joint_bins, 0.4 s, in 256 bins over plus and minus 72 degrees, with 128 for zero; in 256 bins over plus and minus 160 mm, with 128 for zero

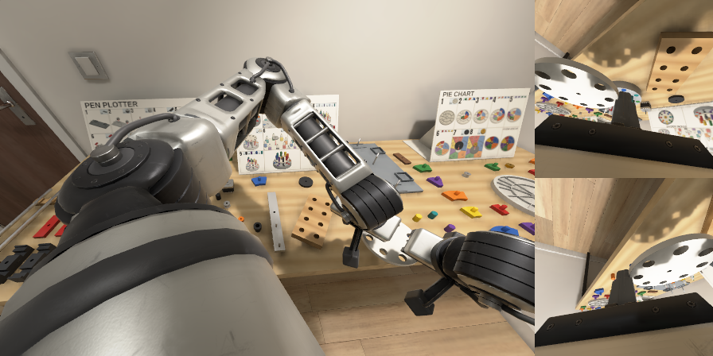R joints 99 11 -112 110 -125 67 -85, 447 35 904, 54 15 -83, -27 96 -1, 0. L joints 98 42 -115 133 -131 85 -66, 407 169 904, 53 16 -83, -28 96 1, 0. Torso joints 393. Base. Head 58 42. Camera 85 71 1272, 39 63 -67, 85 -53 0

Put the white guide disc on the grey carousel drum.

128 128 128 128 128 128 128 1 128 128 128 128 128 128 128 1 128 133 128 129 128 128
